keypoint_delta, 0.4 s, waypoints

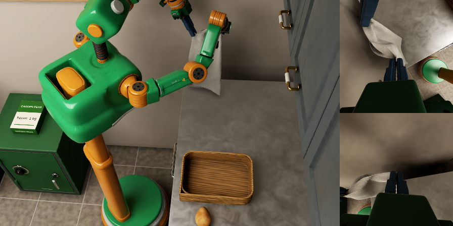R 155 1056 1225, 15 78 61, 94 8 -34, 2. L 37 1056 1226, 40 91 -15, -51 8 -86, 3. Camera 1394, -4 79 61, 100 6 0

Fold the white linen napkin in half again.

R508513483495475526486477530 L499500499502500505497500497
